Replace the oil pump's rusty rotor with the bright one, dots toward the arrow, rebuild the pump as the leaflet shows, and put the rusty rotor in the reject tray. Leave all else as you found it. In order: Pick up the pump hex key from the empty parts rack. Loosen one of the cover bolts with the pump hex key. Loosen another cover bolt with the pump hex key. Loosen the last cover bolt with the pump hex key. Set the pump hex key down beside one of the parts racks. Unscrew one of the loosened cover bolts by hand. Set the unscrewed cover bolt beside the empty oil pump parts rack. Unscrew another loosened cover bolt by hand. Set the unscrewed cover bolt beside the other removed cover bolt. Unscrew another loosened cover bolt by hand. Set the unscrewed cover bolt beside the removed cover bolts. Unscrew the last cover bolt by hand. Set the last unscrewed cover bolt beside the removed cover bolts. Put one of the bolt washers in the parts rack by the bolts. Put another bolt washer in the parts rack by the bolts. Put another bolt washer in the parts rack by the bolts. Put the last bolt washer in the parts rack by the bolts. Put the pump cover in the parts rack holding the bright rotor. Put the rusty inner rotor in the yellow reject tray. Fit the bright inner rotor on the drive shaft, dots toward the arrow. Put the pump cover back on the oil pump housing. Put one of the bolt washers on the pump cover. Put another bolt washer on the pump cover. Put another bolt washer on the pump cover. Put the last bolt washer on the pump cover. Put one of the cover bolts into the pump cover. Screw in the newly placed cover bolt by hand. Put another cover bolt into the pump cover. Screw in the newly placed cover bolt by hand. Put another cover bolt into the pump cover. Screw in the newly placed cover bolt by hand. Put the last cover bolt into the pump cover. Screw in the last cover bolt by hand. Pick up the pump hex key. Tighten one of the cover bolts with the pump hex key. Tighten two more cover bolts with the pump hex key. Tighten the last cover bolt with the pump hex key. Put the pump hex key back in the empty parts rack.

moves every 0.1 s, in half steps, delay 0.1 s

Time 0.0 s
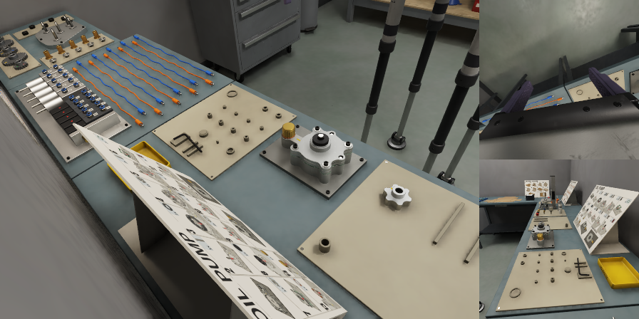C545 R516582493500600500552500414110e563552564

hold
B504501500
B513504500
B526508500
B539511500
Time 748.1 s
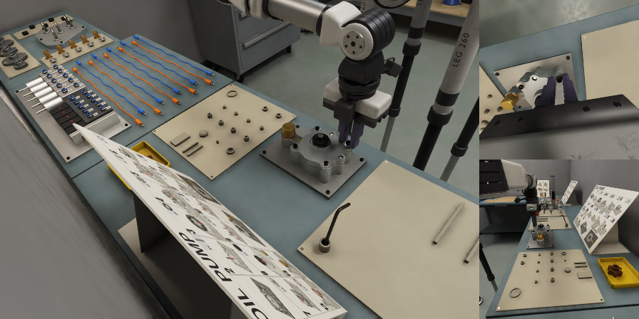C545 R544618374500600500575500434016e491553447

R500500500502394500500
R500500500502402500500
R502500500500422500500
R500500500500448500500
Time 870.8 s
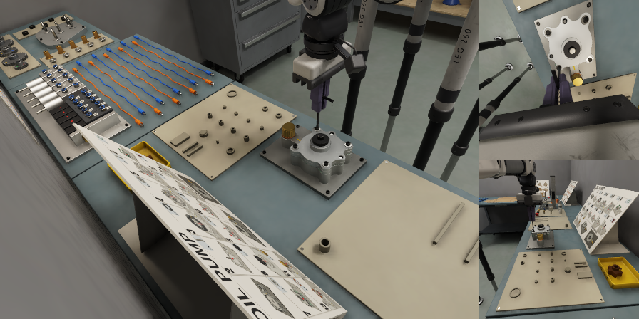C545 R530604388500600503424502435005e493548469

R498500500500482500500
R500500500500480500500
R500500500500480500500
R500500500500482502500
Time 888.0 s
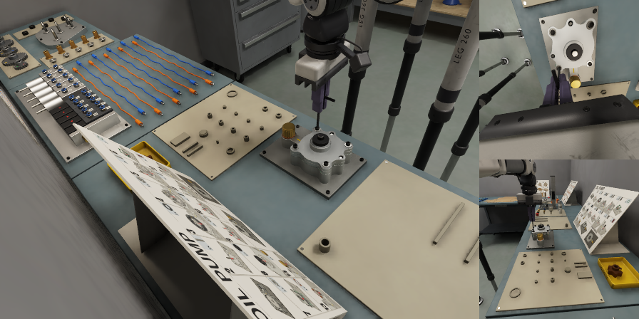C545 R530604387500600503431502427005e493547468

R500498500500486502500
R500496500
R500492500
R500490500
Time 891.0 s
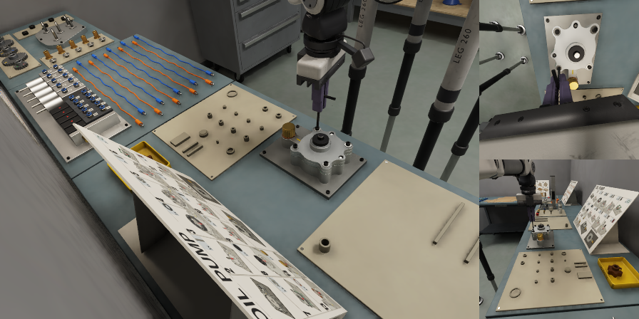C545 R530604388501600500440501420005e493549470

R500506500500514500500
R500506500500514500500
R500504500500514500500
R500504500500514500500
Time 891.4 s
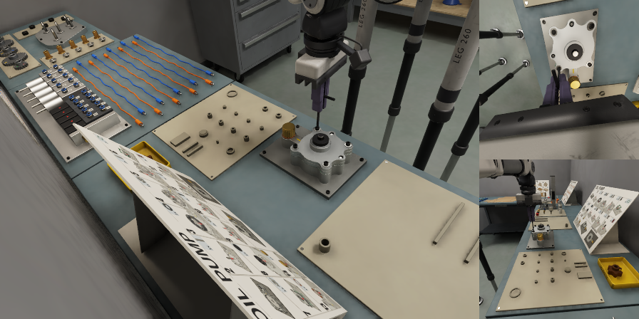C545 R530604388500600500432500426005e493548470

R500506500500514500500
R500506500500516500500
R500504500500516500500
R500504498502514500500
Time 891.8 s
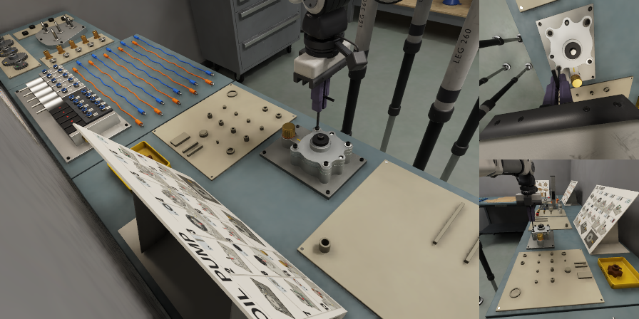C545 R530604388500600500425500434005e493547471

R500506498502514500500
R500506500500514500500
R500506500498516500500
R500504500500516500500
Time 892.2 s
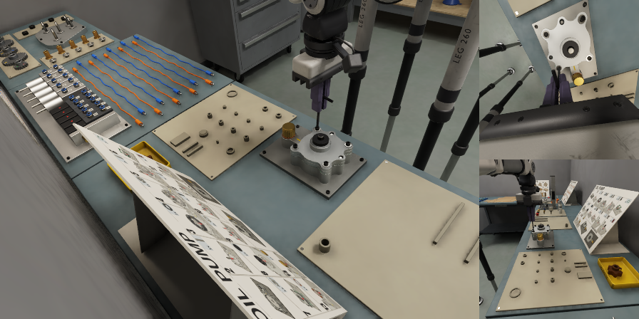C545 R530604388500600500419500442005e493546470

R500504500500514500500
R500506500500514500500
R500506500500514500500
R500506500500516500500
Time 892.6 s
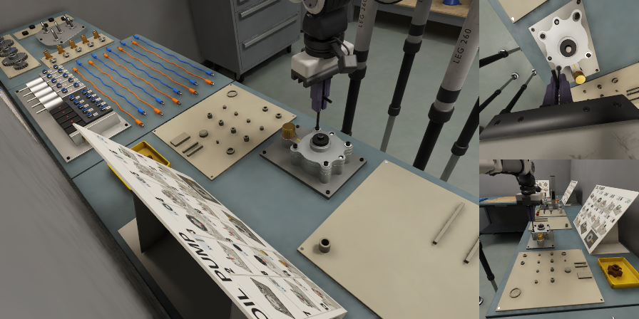C545 R530604388500600500413500451005e494545471

R500506500500516500500
R500506500500514500500
R500506500500514500500
R500506498502516500500
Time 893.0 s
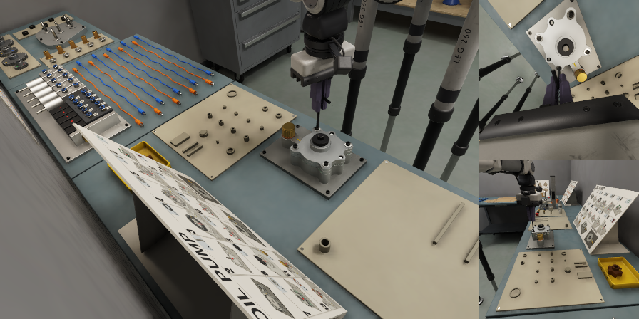C545 R530604388500600500408500460005e494544471

R498506498502516498500
R498506500500514498500
R500504500500514500500
R500506500500516502500
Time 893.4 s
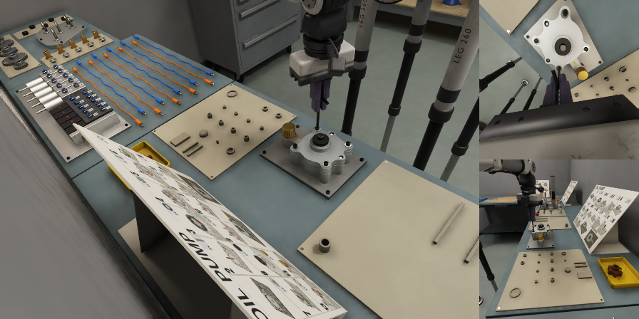C545 R530604388501600500405501470005e494543471

R500506500500516500500
R500504500500516500500
R500504500500514500500
R500506500500514500500
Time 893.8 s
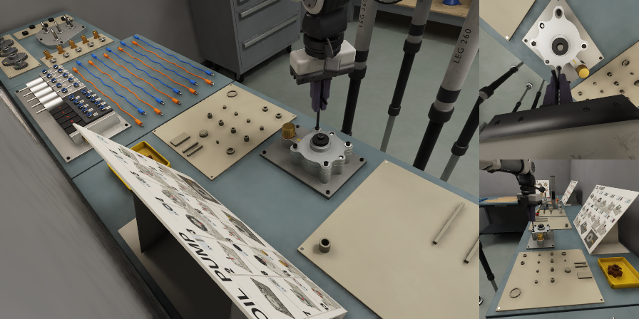C545 R530604388500600500402500480005e494542471

R500506500500516500500
R500506500500516500500
R500504500500516500500
R500506500500516500500
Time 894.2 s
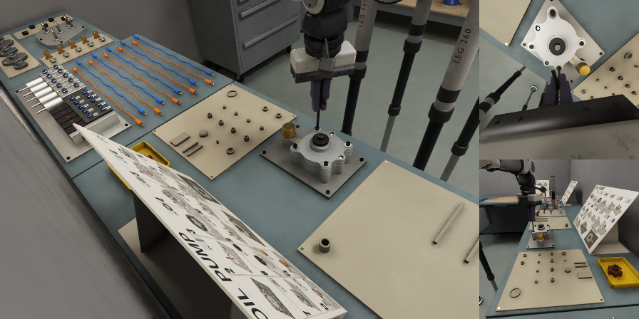C545 R530604388500600500400500490005e495541471

R498506500500514498500
R498504500500514498500
R500504500500516500500
R500506498502516500500
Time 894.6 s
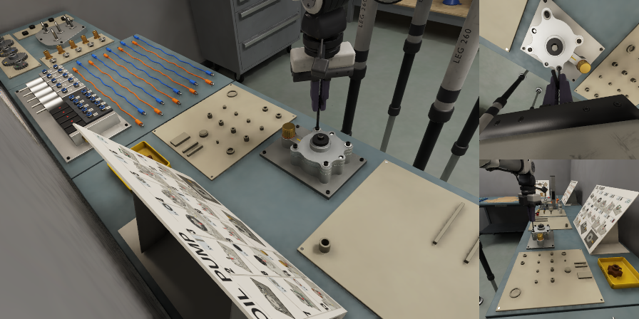C545 R530604388501600500400501500005e495540471

R500506498502516500500
R500506500500516500500
R500504500500514500500
R500506500500514500500
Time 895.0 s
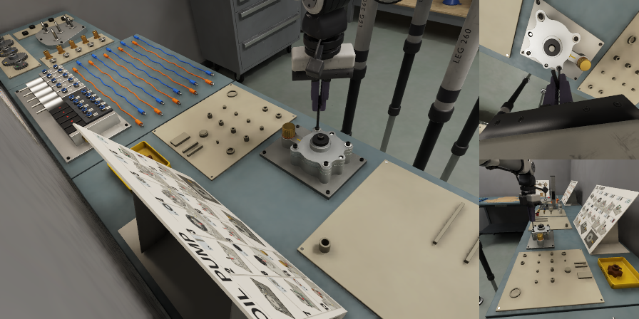C545 R530604388500600500401500512005e495539471

R500506500500516500500
R500506500500516500500
R498506500500516498500
R498504500500516498500
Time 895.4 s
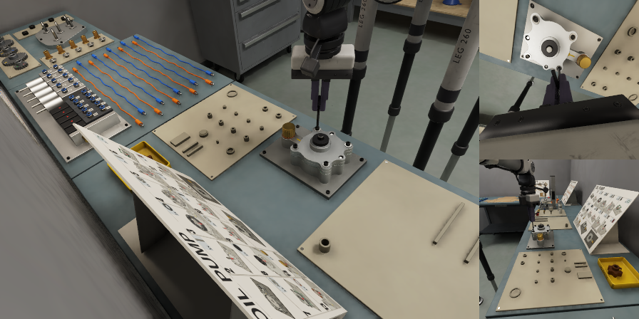C545 R530604388500600500402500521005e495538471

R500506500500516500500
R500506500500516500500
R500506500500514500500
R500506500500514500500
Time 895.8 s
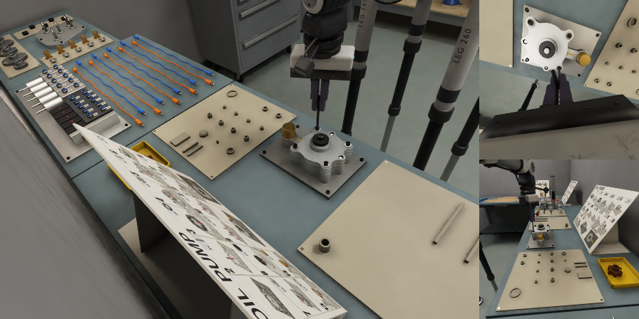C545 R530604388500600500405500532005e496537471

R500506500500516500500
R498506500500516498500
R498504500500516498500
R500506498502516500500
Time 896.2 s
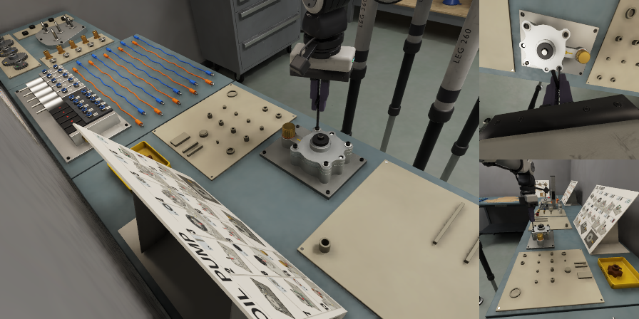C545 R530604388500600499409500541005e496536472

R500506498502516500500
R500506500500516500500
R498504500500516498500
R500506500500516500500
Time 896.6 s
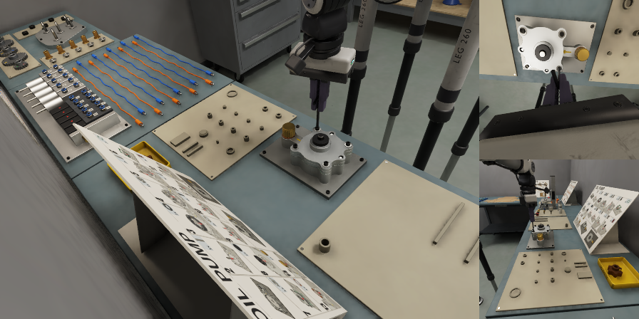C545 R530604388500600500414500551005e496535471

R500506500500516500500
R500504500500514500500
R498504500500516498500
R498506500500516498500
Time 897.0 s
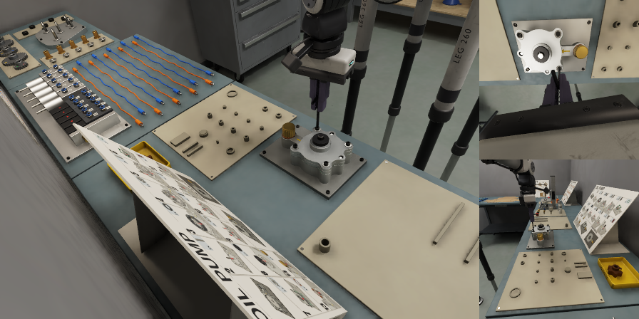C545 R530604388500600500419500559005e497533471

R500506500500516500500
R500506500500516500500
R500504500500516500500
R500506500500516500500
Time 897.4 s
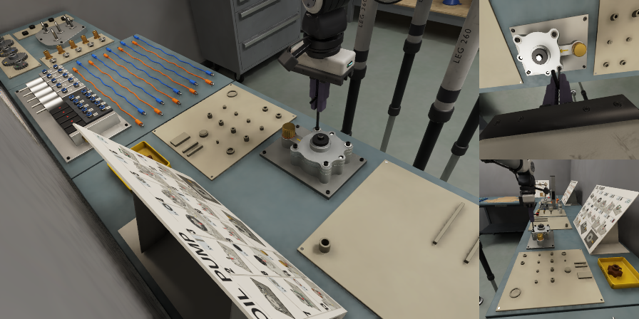C545 R530604388500600499426500567005e497532472

R500506500500516500500
R498506500500516498500
R498506498502516498500
R500504498502516500500
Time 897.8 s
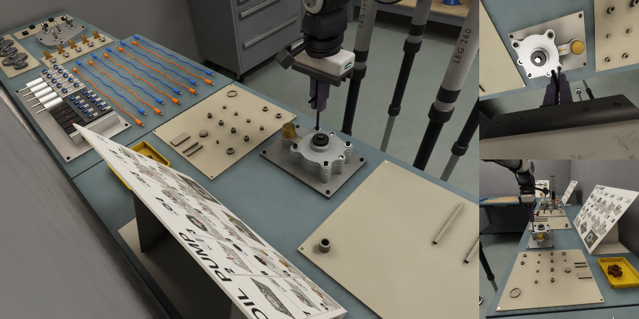C545 R530604388500600499434501575005e498531472

R500506500500514500500
R498506500500512498500
hold
hold
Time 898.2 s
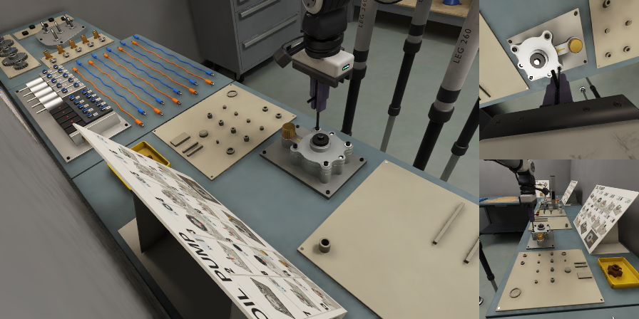C545 R530604388500600500441500581005e498530471

R500506500500504500500
R500506500500508500500
R500504500500510500500
R500504500500512500500
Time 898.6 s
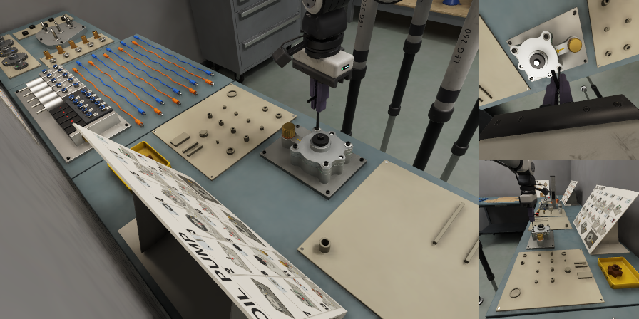C545 R530604388500600500443500582005e498530471

R498506500500514498500
R498506500500514498500
R500506500500514500500
R500506500500514500500
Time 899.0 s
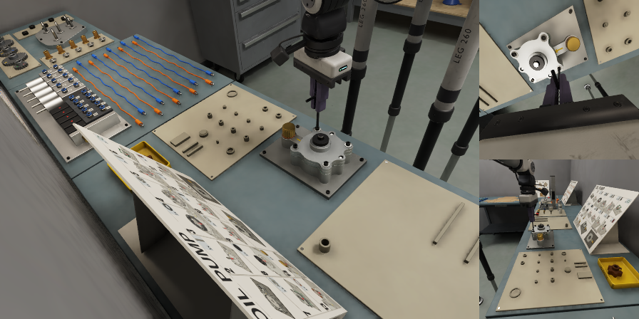C545 R530604388500600500450500586005e499529471

R500504500500514500500
R498506500500514498500
R498506500500514498500
R500506500500514500500
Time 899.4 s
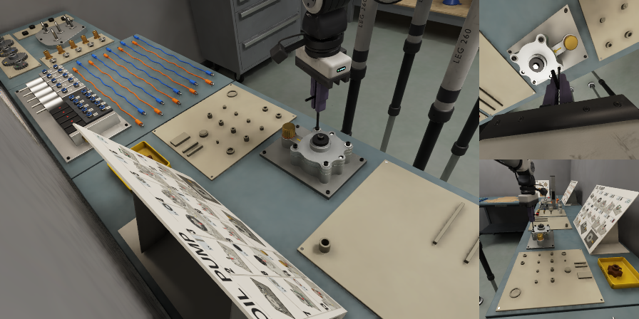C545 R530604388500600500458500591005e499528471

R500504500500514500500
R498506500500514498500
R498506500500512498500
R500504500500510500500
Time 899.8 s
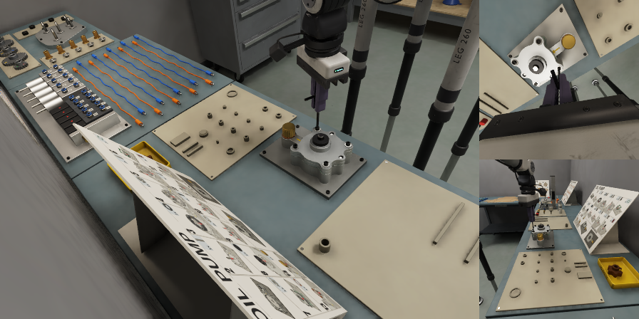C545 R530604388500600500466500594005e499527471

R500504500500508500500
R500506500500506500500
R498506500500506498500
R498506500500506498500
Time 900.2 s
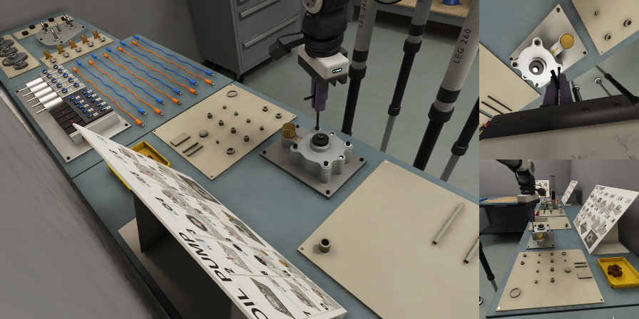C545 R530604388500600500470500595005e500526471

R500504500500506500500
R500506500500510500500
R498506500500512498500
R498506500500514498500
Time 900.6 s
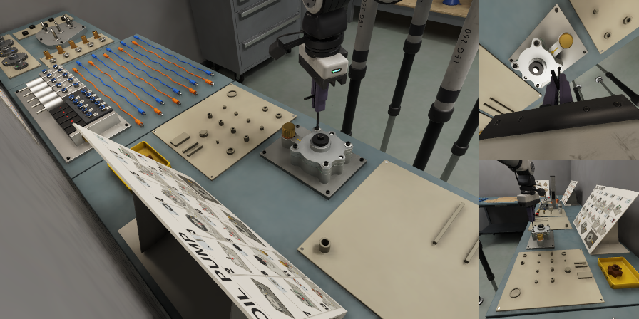C545 R530604388500600500474500597005e500526471

R500504500500514500500
R500504500500514500500
R498506500500514498500
R498506500500510498500
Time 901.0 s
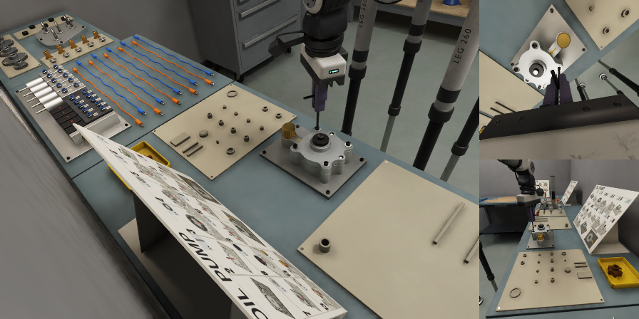C545 R530604388500600500482500598005e500525471

R500506500500508500500
R500506500500506500500
R498504500500506498500
R498506500500506498500
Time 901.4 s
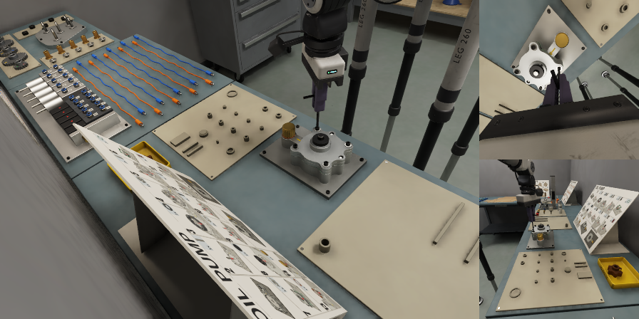C545 R530604388499600500487500599005e501524471

R500506500500508500500
R500506500500510500500
R498506500500512498500
R498504500500510498500
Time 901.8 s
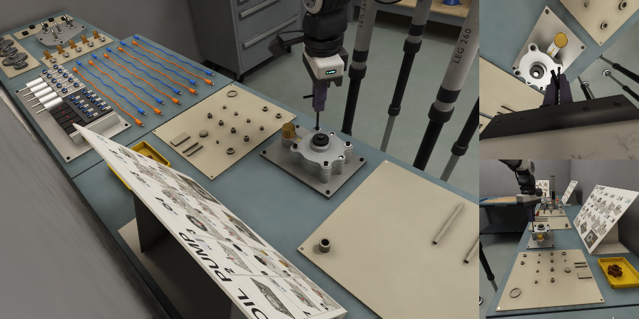C545 R530604388499600500491500600005e501524471

R500506500500508500500
R500506498500506500500
R500506500498506500500
R498506500498506498500
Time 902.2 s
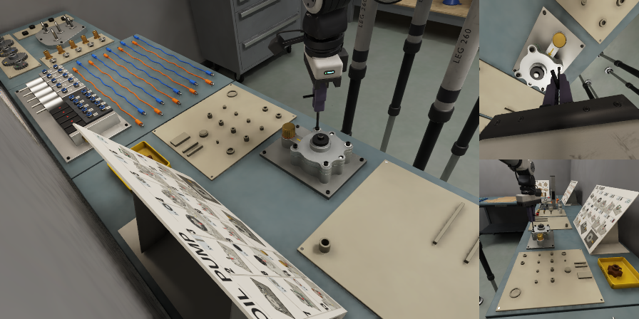C545 R530604388499600500496500600005e501523470

R498504500500508498500
R498506500500510498500
R500506500500512500500
R500506500500510500500
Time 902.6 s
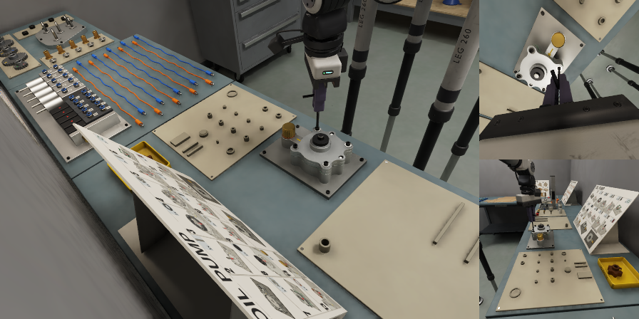C545 R530604388500600500500500600005e501523471

R498504500500508498500
hold
R500506500498506500500
R500506500498508500500
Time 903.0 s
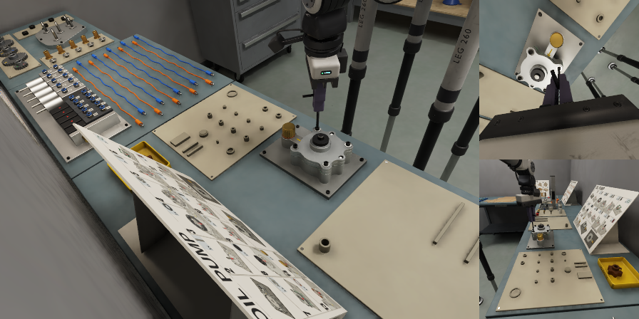C545 R530604388500600500504500600005e502522471

hold
R498506500500504498500
hold
hold
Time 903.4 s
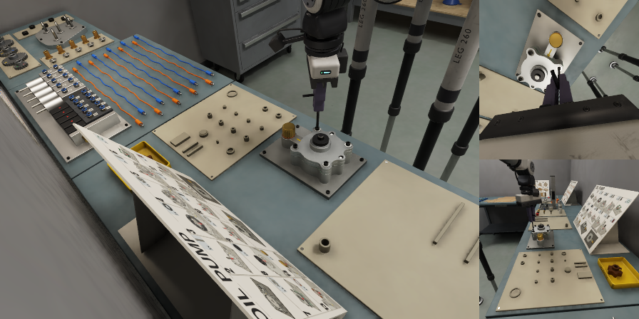C545 R530604388500600500507500600005e502522471

R500502500500496500500e494512502
R500504500500492500500e488526502
R500504500500488500500e486530505
R498504500500488498500e488528504
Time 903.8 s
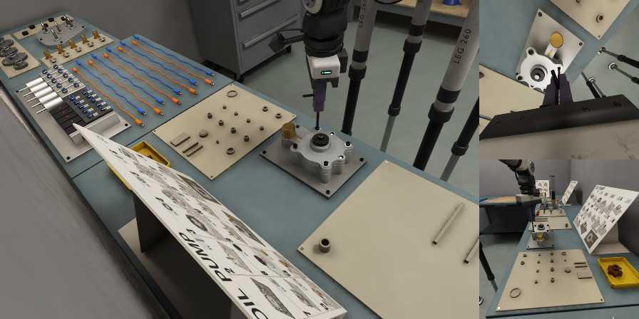C545 R530604388500600500503500600005e501524471

R500504500500492500500
hold
hold
hold
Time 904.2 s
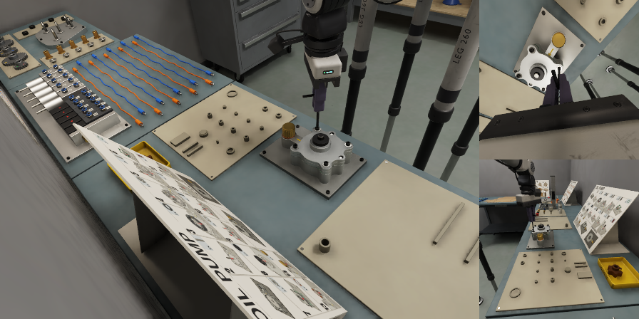C545 R530604388500600499498501600005e499527471

R500492500e492522504
R500480502500498498500e486536507
R500480500500488498500
R502488496500478500500
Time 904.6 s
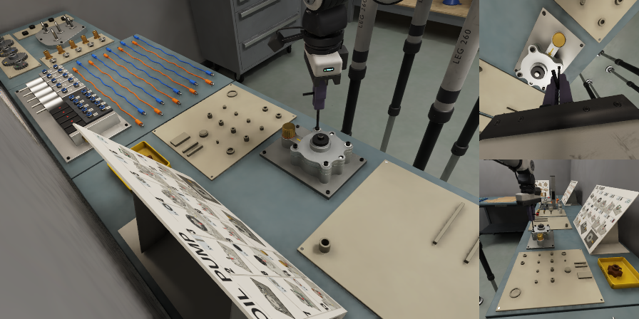C545 R530602388500600499497501600005e498531472

R504494494500472500500
R506496494500468500500
R506500496500466500500e494518490
R504500496500466500500
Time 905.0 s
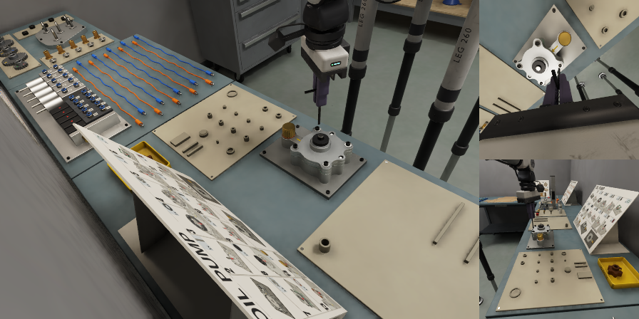C545 R530600387500600500477501597005e497533471

R504500494500466500500
R506498496500466500500
R506500496500466500500
R506500496500466500500
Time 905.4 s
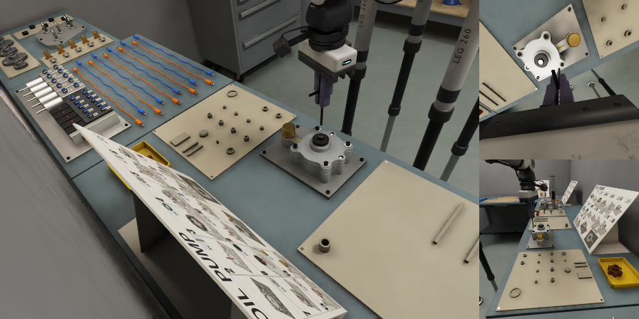C545 R531600386500600500453500588005e496536469

R506500494500468500500
R506498494500468500500
R504498496500466500500
R504498496500466500500
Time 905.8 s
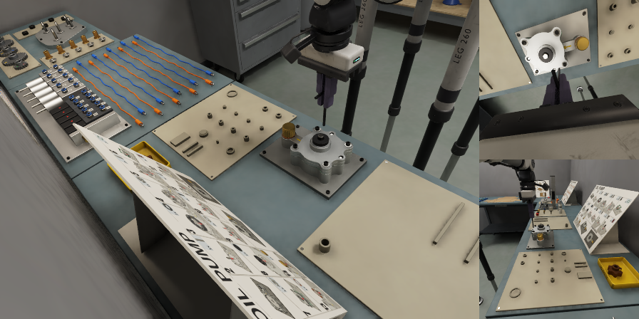C545 R533600385501600500432500573005e494538467

R506500496500466500500
R506500496500466500500
R504500496500466500500
R504498494500468500500
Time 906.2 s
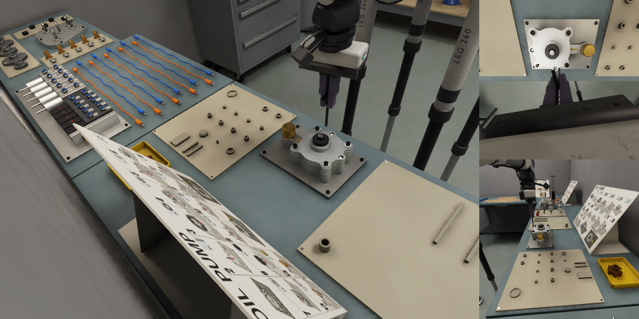C545 R534600384501600500415500553005e494540465

R506500494500468500500e500498490
R506500496500466500500
R504500496500466500500
R504500494500466500500
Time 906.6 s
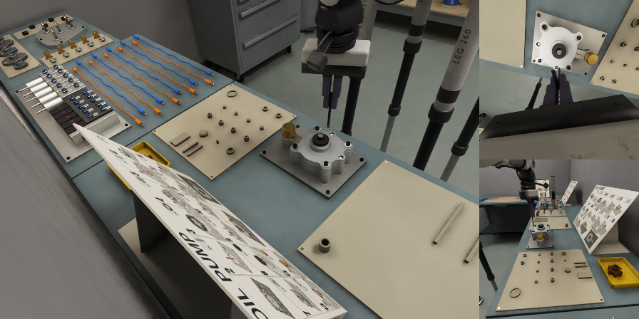C545 R535600383500600500405500530005e493541463

R506500494500466500500
R506498496500466500500
R504498496500466500500
R502498496500468500500
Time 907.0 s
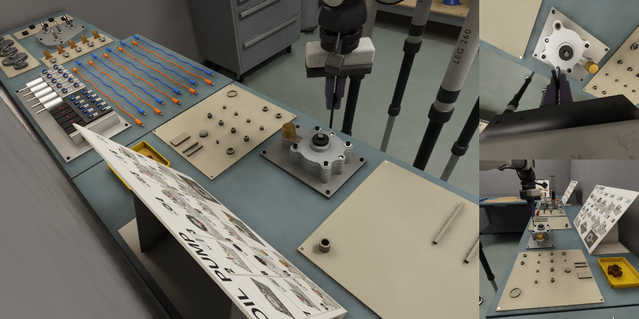C545 R536600382500600500400500504005e492543461

R504500496500468500500
R506500494500466500500
R506500494500466500500
R506500496500466500500
